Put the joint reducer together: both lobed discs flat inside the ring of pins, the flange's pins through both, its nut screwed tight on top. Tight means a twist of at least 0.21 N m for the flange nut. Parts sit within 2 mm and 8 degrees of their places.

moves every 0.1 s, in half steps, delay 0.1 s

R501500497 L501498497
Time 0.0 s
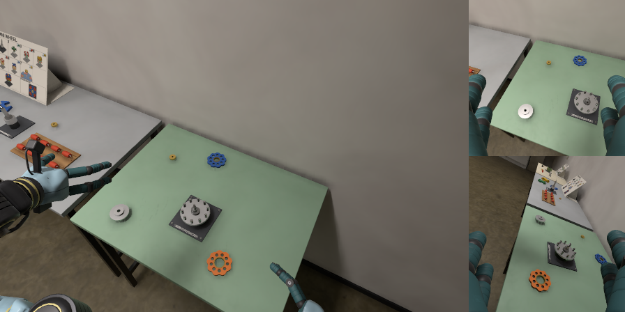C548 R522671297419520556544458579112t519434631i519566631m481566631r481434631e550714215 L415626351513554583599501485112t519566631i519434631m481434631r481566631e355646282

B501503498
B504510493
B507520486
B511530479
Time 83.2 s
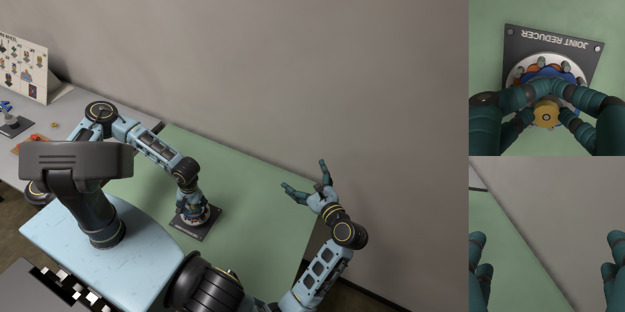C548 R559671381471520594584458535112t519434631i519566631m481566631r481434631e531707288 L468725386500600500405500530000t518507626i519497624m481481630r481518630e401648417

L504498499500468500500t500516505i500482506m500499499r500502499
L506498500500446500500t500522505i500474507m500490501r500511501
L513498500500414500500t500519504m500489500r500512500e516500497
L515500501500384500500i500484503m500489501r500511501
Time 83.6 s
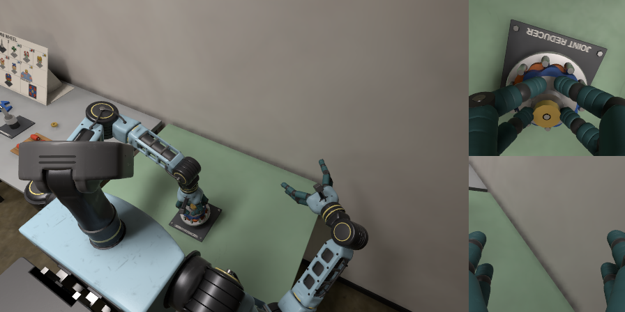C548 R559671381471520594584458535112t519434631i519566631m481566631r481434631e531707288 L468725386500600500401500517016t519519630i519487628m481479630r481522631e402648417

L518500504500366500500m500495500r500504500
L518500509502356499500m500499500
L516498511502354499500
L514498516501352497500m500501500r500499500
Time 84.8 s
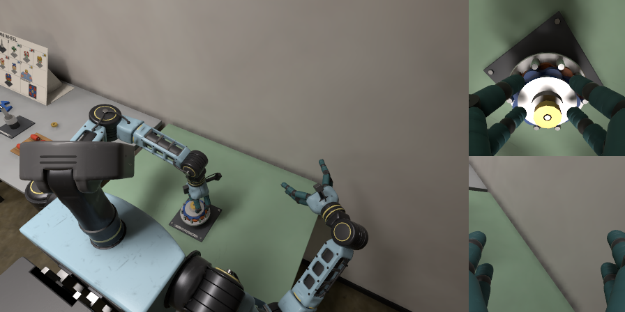C548 R559671381471520594584458535112t519434631i519566631m481566631r481434631e532707288 L473725393500600500553500415042t519529631i519471631m481471631r481529631e403651417

L476500510500352500500e478500503
L475500506500352500500
L475500502500352500500
L475500496500352500500
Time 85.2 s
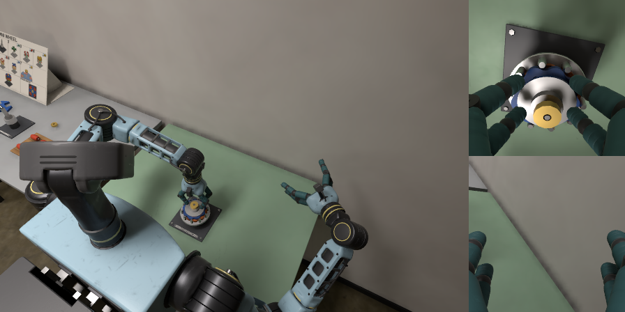C548 R559671381471520594584458535112t519434631i519566631m481566631r481434631e532707288 L470725395500600500598500480042t519529631i519471631m481471631r481529631e399651417

L476500491500352500500
L477500487500352500500
L480498485500352500500e487506500
L484498482500354500500e494502500
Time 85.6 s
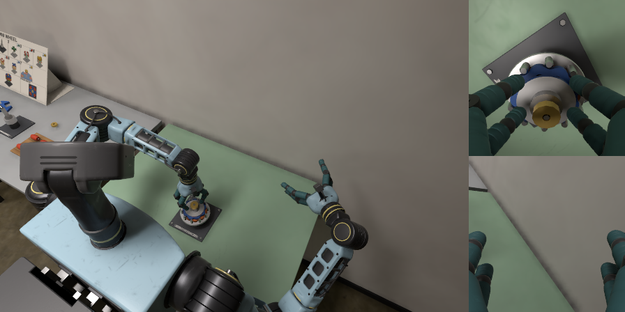C548 R559671381471520594584458535112t519434631i519566631m481566631r481434631e532707288 L466725395500600500582500558042t519529631i519471631m481471631r481529631e395653417

L489498480500364500500
L491500480500380500500t500494500i500506500m500506500r500494500
L497500484498408501500t500488500i500512500m500512500r500488500
L498500488498434501500t500488500i500512500m500512500r500488500
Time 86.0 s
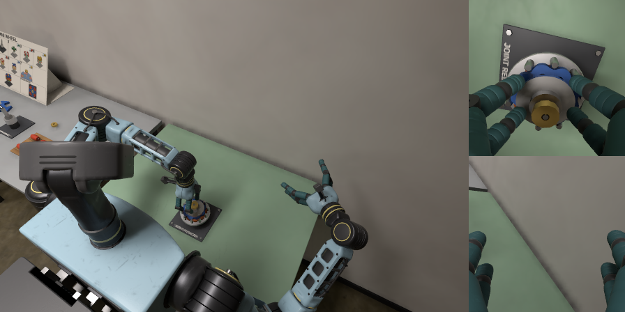C548 R559671381471520594584458535112t519434631i519566631m481566631r481434631e532707288 L465725392500600501519499598040t519528631i519472631m481471631r481529631e394653417

L497500492500460500500t500490500i500511500m500511500r500489500
L497498497500478500500t500495497i500510496m500511496r500490496
L497500499500498500500t500487493i500523488m500527488r500475488
L497500503500520500500t500479487i500534476m500540475r500461475
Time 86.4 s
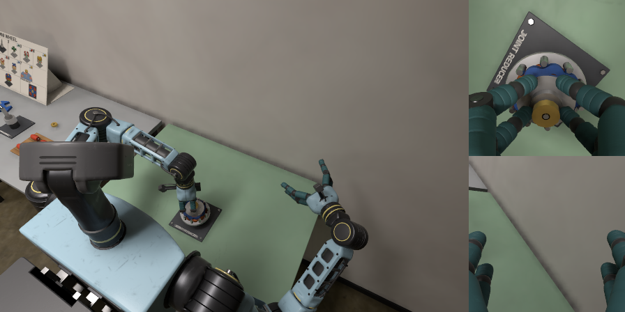C548 R559671381471520594584458535112t519434631i519566631m481566631r481434631e532707288 L464725390500600500490500599014t519515631i519485631m481478632r481520632e395654417

L498500507500550500500t500479488i500532477m500543472r500459472
L500498513500580500500t500485491i500522483m500543471r500459472
L503498516500612500500i500521484
L506498519500636500500m500541472
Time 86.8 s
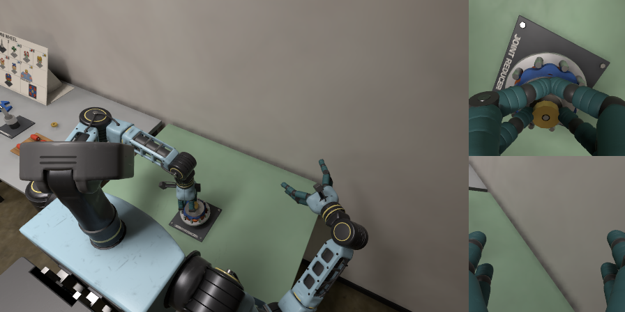C548 R559671381471520594584458535112t519434631i519566631m481566631r481434631e532707288 L464725391500600500510500599000t519508626i519498624m481480631r481518630e394654417

L511498520500650500500i500521485e511484501
L516498518502656499500
L519498513501658497500
L521498508501660497500
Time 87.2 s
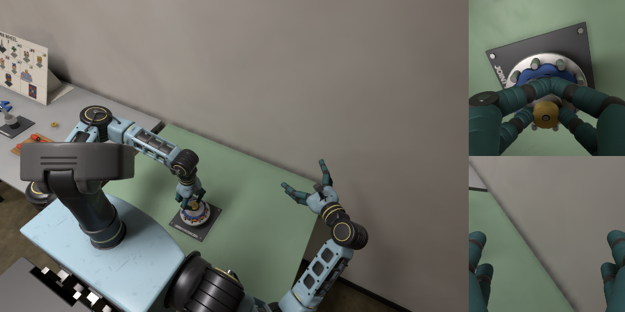C548 R559671381471520594584458535112t519434631i519566631m481566631r481434631e532708288 L466725394499600500577501564000t519508626i519498624m481481630r481518630e396652417

L522498503500660500500
L522498497500660500500
L521498493500660500500e528488497
L519498487499660498500r500460473
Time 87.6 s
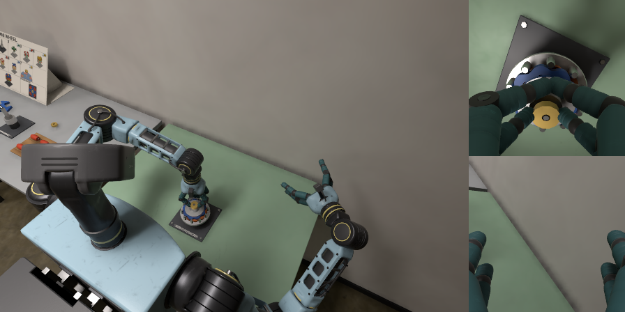C548 R559671381471520594584458535112t519434631i519566631m481566631r481434631e532708288 L470725395499600500598501482000t519508626i519498624m481481630r481518630e399652417

L516498484499660498500
L510498480499660498500m500541473
L505498477500660500500
L501498477500660500500
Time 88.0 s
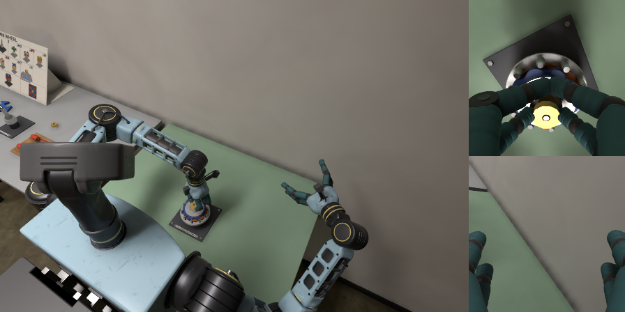C548 R559671381471520594584458535112t519434631i519566631m481566631r481434631e532707288 L473725393500600500549500413000t519508626i519498624m481481630r481518630e403650417

L496498476500660500500
L491498478500660500500
L485498480500660500500e498486501
L482498483500658500500
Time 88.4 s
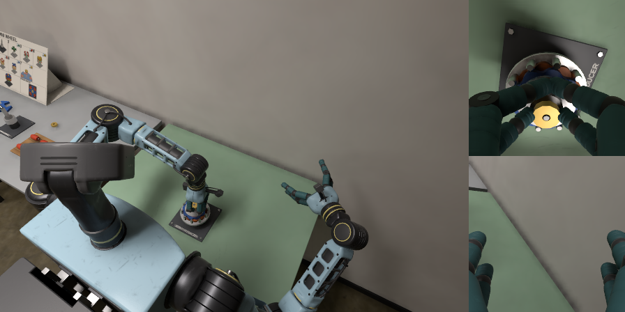C548 R559671381471520594584458535112t519434631i519566631m481566631r481434631e532707288 L474725389500600500465500406000t519508626i519498624m481481630r481518630e405650416

L479498488500644500500
L480498492500626500500
L484498495500598500500
L487498498500570500500
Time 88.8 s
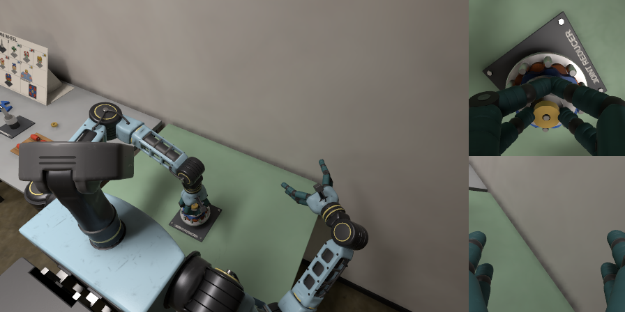C548 R559671381471520594584458535112t519434631i519566631m481566631r481434631e532707288 L471725386500600500408500461000t519508626i519498624m481481630r481518630e404648416

L492498501500542500500
hold
hold
hold
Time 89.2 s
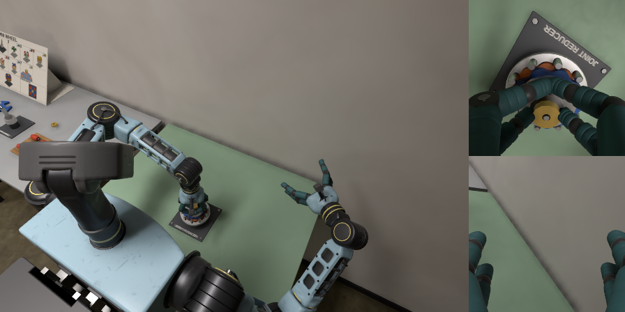C548 R559671381471520594584458535112t519434631i519566631m481566631r481434631e532707288 L469725386500600500400500491000t519508626i519498624m481481630r481518630e403648417

hold
hold
L498498501500504500500
L496498501500510500500
L496498501500520500500
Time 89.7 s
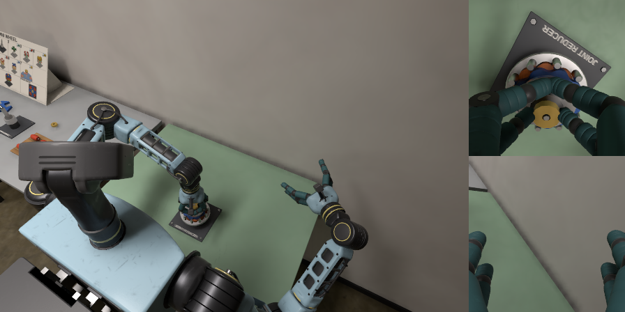C548 R559671381471520594584458535112t519434631i519566631m481566631r481434631e532707288 L469725386500600500400500493000t519508626i519498624m481481630r481518630e403648417

L494498500500530500500
L494498500502532499500
L494498500502532499500
L492498503500534500500
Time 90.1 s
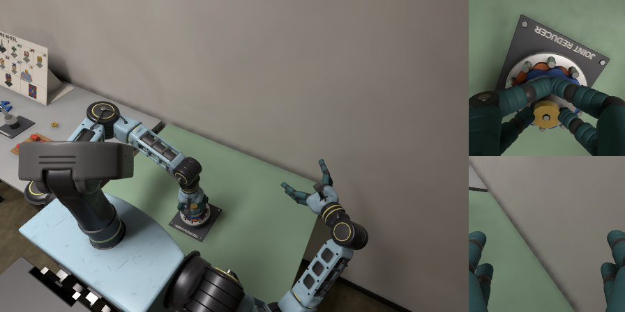C548 R559671381471520594584458535112t519434631i519566631m481566631r481434631e532707288 L469725386500600500400500508000t519508626i519498624m481481630r481518630e402648417

L492498503500536500500
L494498502500532500500
L494498500500526500500
hold
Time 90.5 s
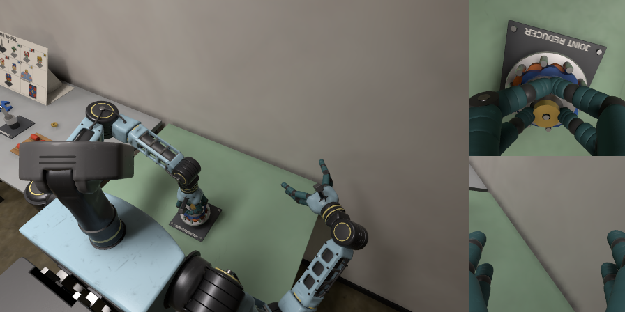C548 R559671381471520594584458535112t519434631i519566631m481566631r481434631e532707288 L468725386500600500403500525000t519508626i519498624m481481630r481518630e402648417

hold
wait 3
L497498499502500499500m500540474
L499498498502498499500t500493496i500512493m500531483r500470483
L499498498500496500500t500509503i500491504m500509496r500492496
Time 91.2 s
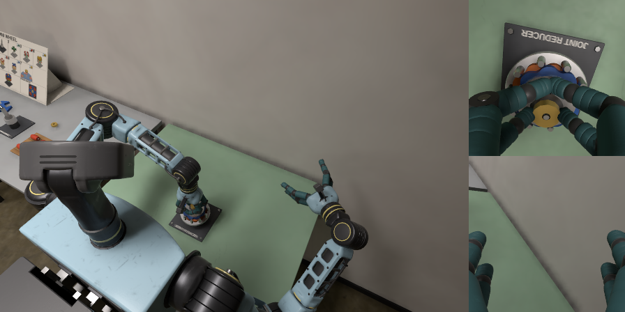C548 R559671381471520594584458535112t519434631i519566631m481566631r481434631e532707288 L468725386500600500404500529000t519508626i519498624m481481630r481518630e401647417

L499498498500494500500t500520505i500475507m500492500r500509500
L499498498500494500500t500520505i500474507m500489501r500511501
L499498498500492500500m500488501r500512501
L499498498499484498500m500493501r500507501
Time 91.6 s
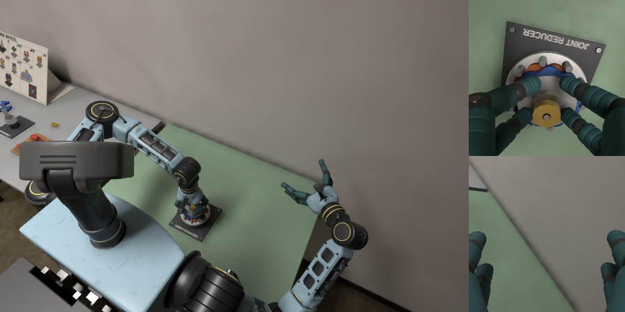C548 R559671381471520594584458535112t519434631i519566631m481566631r481434631e532707288 L468725386500600500404500526025t519523630i519482630m481477630r481523630e402647417

L502498499499472498500m500498500r500502500
L506500498500450500500i500498500
L508500499500434500500r500499500
L508500499500434500500
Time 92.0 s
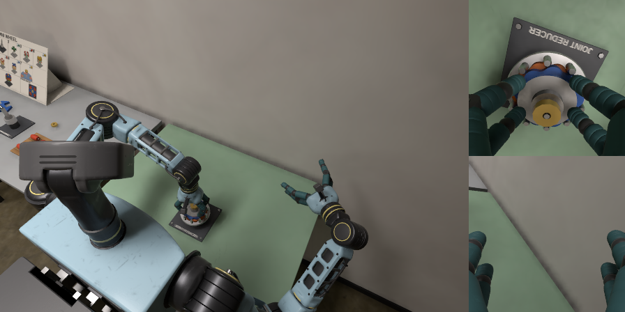C548 R559671381471520594584458535112t519434631i519566631m481566631r481434631e532707288 L469725386500600500401500513041t519529631i519472631m481470631r481530631e402648417

L506498500500444500500
L504498501500460500500
L502498499500472500500t500494500i500506500m500506500r500494500e508496497
Re501502504 L500500500502482499500t500488500i500512500m500512500r500488500
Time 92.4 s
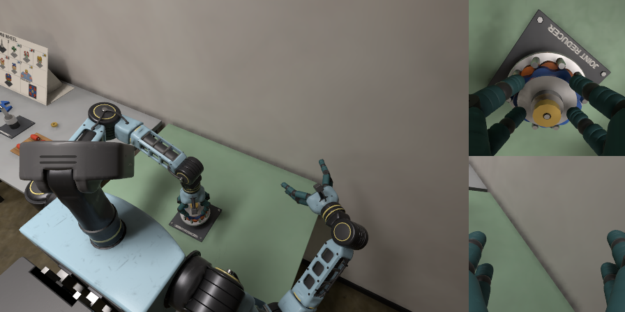C548 R559671381471520594584458535112t519434631i519566631m481566631r481434631e532707288 L470725386500600500402500480042t519529631i519471631m481470631r481529631e403649417

Lt500488500i500512500
Lt500490500i500511500m500511500r500489500
L497500499499502498500t500495498i500510497m500510497r500489497
L497500499499504498500t500487493i500523488m500525488r500474488
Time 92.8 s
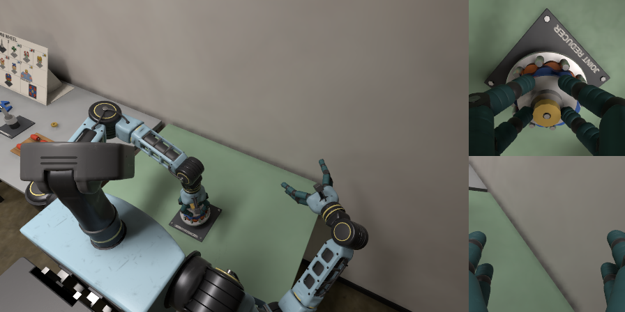C548 R559671381471520594584458535112t519434631i519566631m481566631r481434631e532707288 L470725386500600500404500473018t519517631i519482631m481479631r481521632e404647416

L497500499499508498500t500478486i500534476m500539475r500460474
L497500499500510500500t500479487i500531476m500541472r500458471
L497498499500514500500t500484490i500522483m500541472
L495498497500528500500t500485491
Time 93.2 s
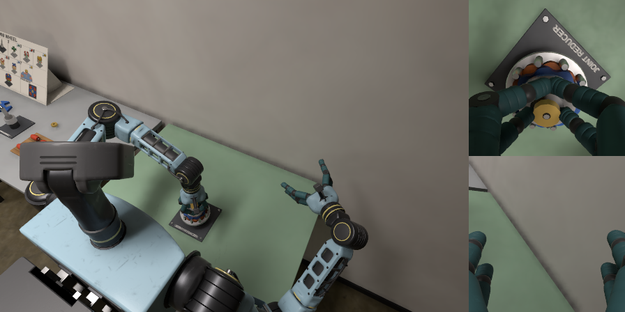C548 R559671381471520594584458535112t519434631i519566631m481566631r481434631e532707288 L470725386500600500403500476000t519507626i519498624m481481631r481519631e404647416

L492498496500544500500
L491498497500550500500
L491498492500550500500
L489498493500552500500i500521485m500540473
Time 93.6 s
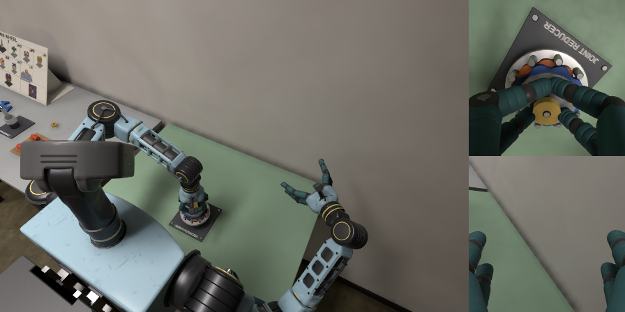C548 R559671382471520594584458535112t519434631i519566631m481566631r481434631e532707288 L469725387500600500400500494000t519507626i519498624m481482630r481518630e403647417

L489498491500556500500r500460473
L489498491500552500500
L491498490500542500500
hold
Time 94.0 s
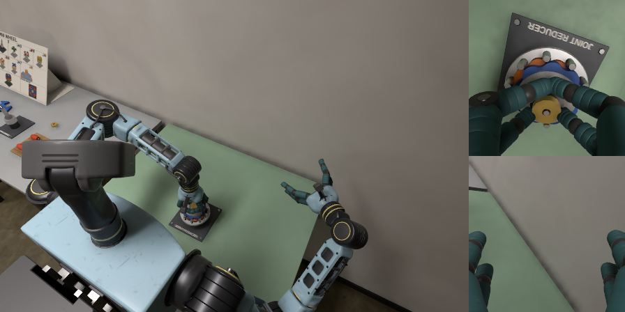C548 R559671382471520594584458535112t519434631i519566631m481566631r481434631e532707288 L468725388500600500402500521000t519507626i519498624m481482630r481517630e402647417

hold
hold
hold
L494498487498504501500
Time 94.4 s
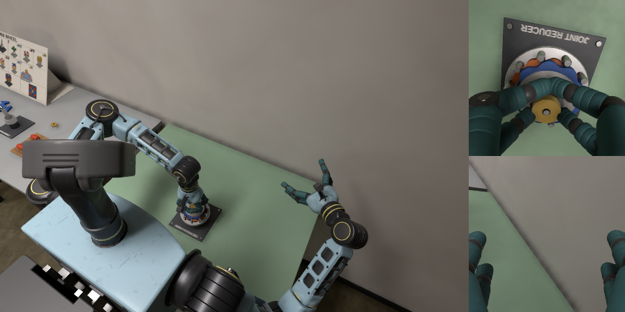C548 R559671382471520594584458535112t519434631i519566631m481566631r481434631e532707288 L468725388500600501405500531000t519507626i519498624m481482630r481517630e401647417

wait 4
Lt500488493i500518488m500537477r500464477
Lt500501500i500502499m500521490r500480491
Lt500516504i500481506m500498499r500503499
Lt500521505i500473507m500490501r500511501
L495498491m500489501r500512501
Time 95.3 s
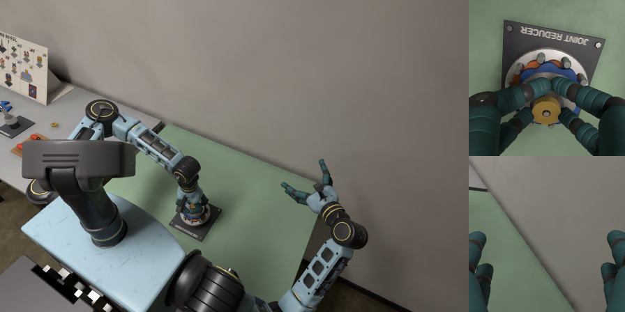C548 R559671381471520594584458535112t519434631i519566631m481566631r481434631e531707288 L468725387500600500405500531007t519515628i519492626m481479630r481520630e401647417

Lm500489501r500512501
Lm500495501r500505501
Lm500499500r500501500
Li500499500
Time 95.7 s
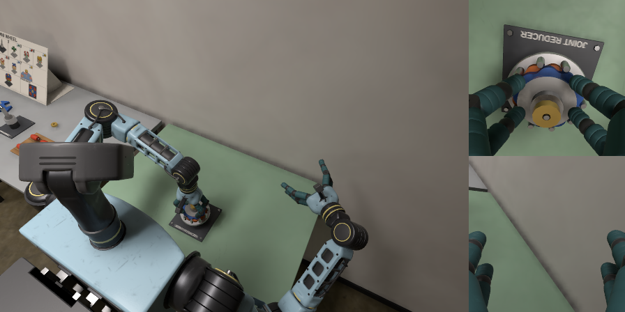C548 R559671381471520594584458535112t519434631i519566631m481566631r481434631e532707288 L468725386500600500405500532041t519529631i519471631m481469631r481531631e401647417

L497496499
Lm500501500r500499500
L497496499
L498486501
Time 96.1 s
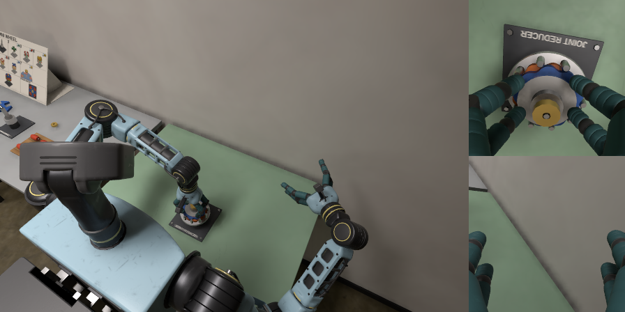C548 R559671381471520594584458535112t519434631i519566631m481566631r481434631e532707288 L468725386500600500405500532042t519529631i519471631m481470631r481530631e401647417

L496466501501500497500
L494454502504498494500
L491454505506494487500
L489468506508492485500
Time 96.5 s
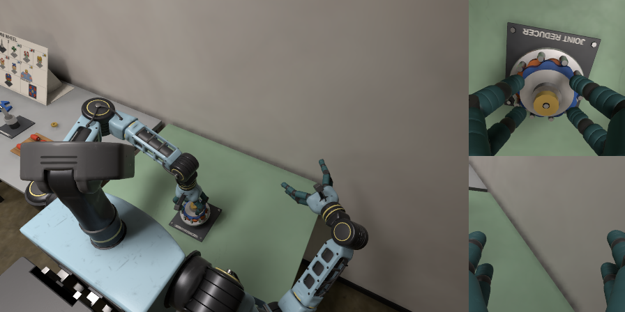C548 R559671381471520594584458535112t519434631i519566631m481566631r481434631e532707288 L467720387502600501405502532042t519529631i519471631m481471631r481529631e400645417

L491480505506492485500
L492488507506492487500t500512500i500488500m500488500r500512500
L491490511508490485500t500514500i500486500m500486500r500514500
L484488520509482482500
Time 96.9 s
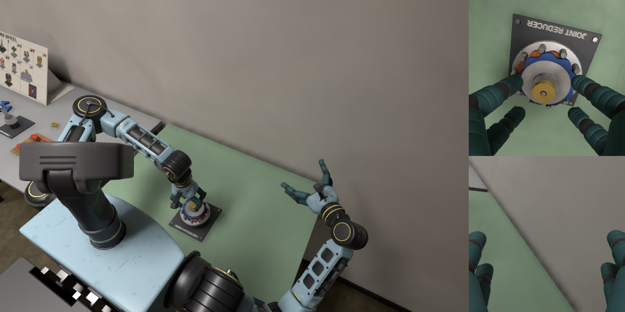C548 R559671381471520594584458535112t519434631i519566631m481566631r481434631e532707288 L466717388510599505404508527051t519534631i519467631m481467631r481533631e395643417

L475484532506472481500
L468480542504462482500
L464480550503456484500
L463480552502454487500
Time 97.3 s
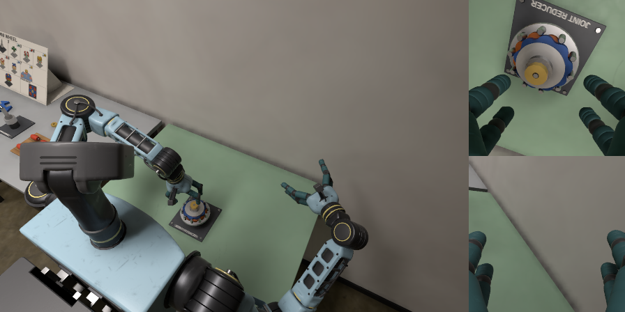C548 R559671381471520594584458535112t519434631i519566631m481566631r481434631e532707288 L463714393519598511402517513069t519543631i519458631m481457631r481543631e386642417

L463480554502452487500
L463480554502452487500
L463480554502452487500
L461480555502452487500
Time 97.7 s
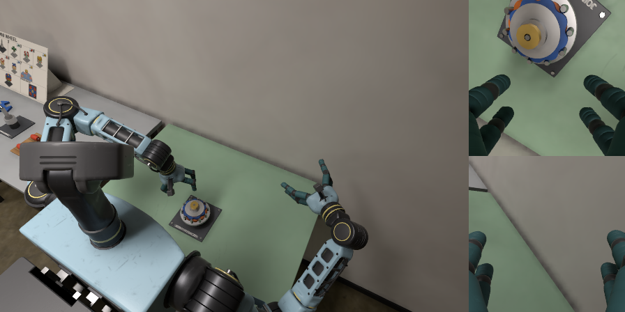C548 R559671381471520594584458535112t519434631i519566631m481566631r481434631e532707288 L458711402522596517404525487069t519543631i519457631m481457631r481543631e375643415

L461480555502452487500
L463478554502452487500
L463478554502452487500
L465478554502454487500
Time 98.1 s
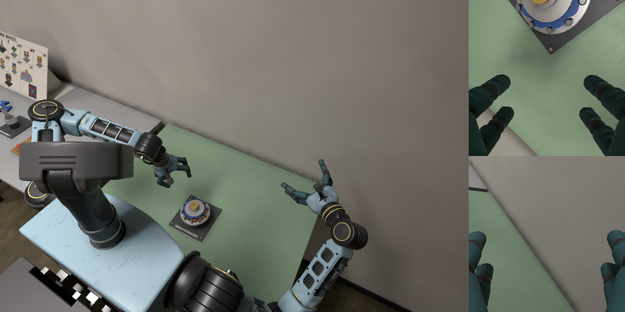C548 R559671381471520594584458535112t519434631i519566631m481566631r481434631e532707288 L452708412524594523413532463069t519543631i519457631m481457631r481543631e365644412

L464480552503454489500
L469484546501460489500
L474486536501468491500
L483490525500478494500
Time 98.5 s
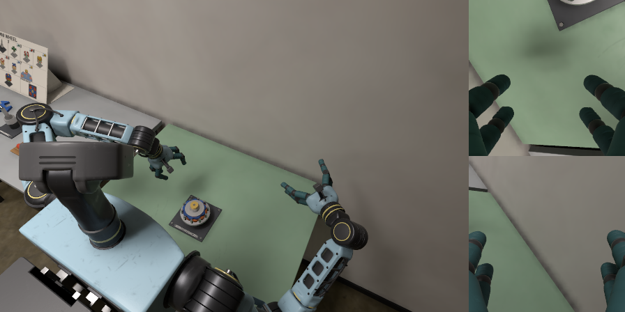C548 R559671381471520594584458535112t519434631i519566631m481566631r481434631e532707288 L447705420524592530426537444069t519543631i519457631m481457631r481543631e358644409

L490494514501488497500
hold
hold
hold
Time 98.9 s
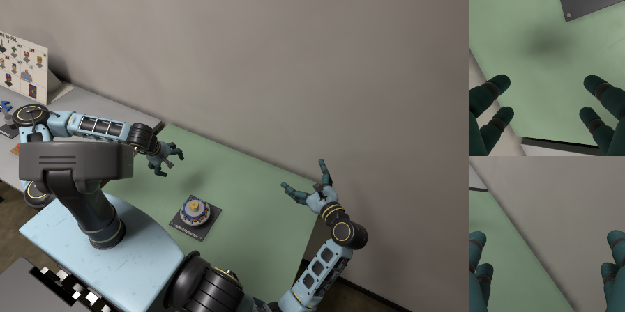C548 R559671381471520594584458535112t519434631i519566631m481566631r481434631e532707288 L445704423523592532431539438069t519543631i519457631m481457631r481543631e356645408

hold
hold
hold
L501498497
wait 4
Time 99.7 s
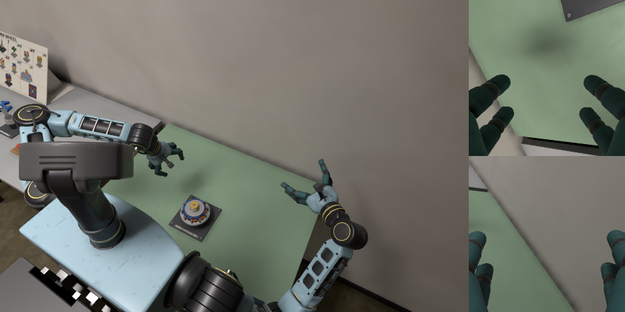C548 R559671381471520594584458535112t519434631i519566631m481566631r481434631e532707288 L445704423523592532431539439069t519543631i519457631m481457631r481543631e357645408

hold
hold
hold
hold
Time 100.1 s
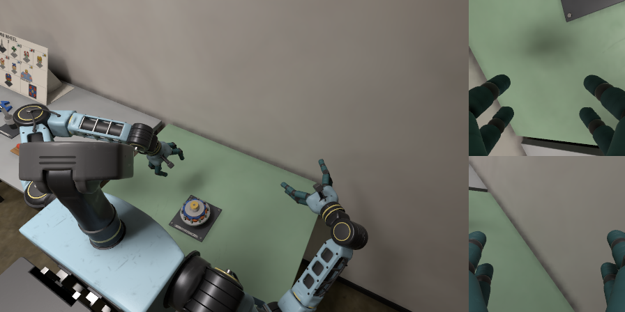C548 R559671381471520594584458535112t519434631i519566631m481566631r481434631e532707288 L445704423523592532431539439069t519543631i519457631m481457631r481543631e357645408

hold
hold
hold
hold
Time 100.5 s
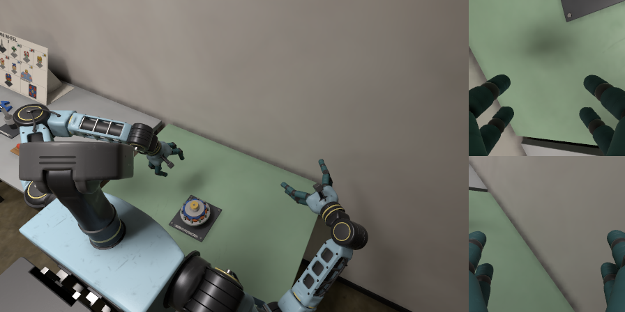C548 R559671381471520594584458535112t519434631i519566631m481566631r481434631e532707288 L445704423523592532431539439069t519543631i519457631m481457631r481543631e357645408

done
